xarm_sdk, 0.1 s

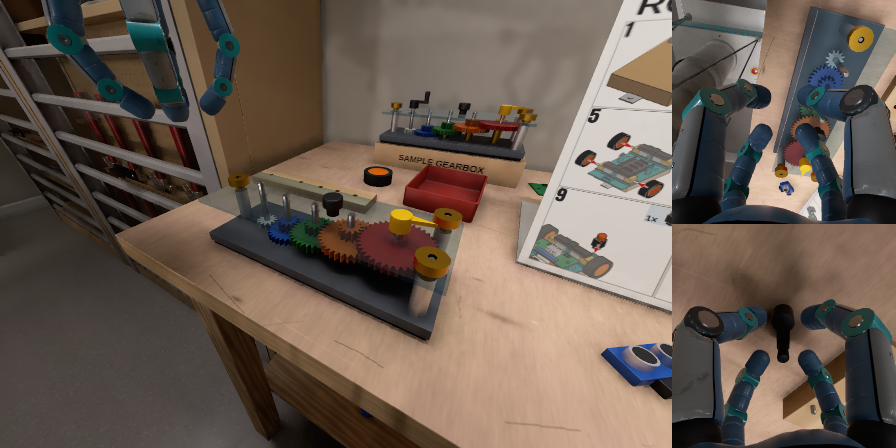R 295 -781 45, 0 1 -100, 20 98 1, 37, tips 0 -26 123, 25 0 123, 0 25 123, -25 0 123. L 289 241 179, 0 0 -100, 60 80 0, 31, tips 0 22 123, 22 0 123, 0 -22 123, -22 0 123. Base. Head 26 33. Camera 157 39 199, 75 37 -55, 44 -90 0
right.set_servo_cartesian([294.9, -781.3, 45.2, 179.7, -0.1, 168.4])
right.set_gripper_position(252)
right.move_thumb(0.0, -25.7, 123.1)
right.move_index(25.2, 0.0, 122.8)
right.move_middle(0.0, 25.1, 122.8)
right.move_ring(-25.4, 0.0, 122.9)
left.set_servo_cartesian([288.9, 240.7, 178.5, 179.9, -0.1, 143.0])
left.set_gripper_position(210)
left.move_thumb(0.0, 22.2, 122.9)
left.move_index(21.7, 0.0, 122.7)
left.move_middle(0.0, -22.3, 122.8)
left.move_ring(-22.0, 0.0, 123.2)
base.move(0.0, 0.0, 0.0)
head.move(26.0, 33.1)

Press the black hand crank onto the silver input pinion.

right.set_servo_cartesian([294.5, -781.8, 36.5, 179.7, -0.1, 168.4])
right.set_gripper_position(253)
right.move_index(25.3, 0.0, 122.7)
right.move_middle(0.0, 25.3, 122.7)
right.move_ring(-25.6, 0.0, 122.8)
left.set_servo_cartesian([288.9, 240.8, 178.6, 179.9, 0.0, 143.0])
left.set_gripper_position(211)
left.move_thumb(0.0, 22.3, 122.9)
left.move_index(21.8, 0.0, 122.4)
left.move_middle(0.0, -23.4, 122.7)
left.move_ring(-22.2, 0.0, 123.3)
base.move(-0.1, 0.0, 0.0)
